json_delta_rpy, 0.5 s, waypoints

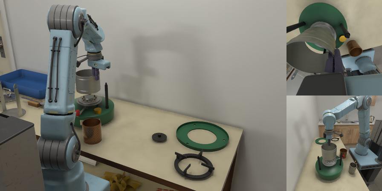R 496 166 223, 0 -1 -100, -14 -99 0, 1. Camera -472 -569 668, 81 41 -41, 46 -89 1

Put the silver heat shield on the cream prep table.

{"arm": {"position": {"x": 0.4, "y": -0.9, "z": 44.9}, "rotation": {"roll": 0.1, "pitch": 0.0, "yaw": 0.0}, "grip": 0.00}}
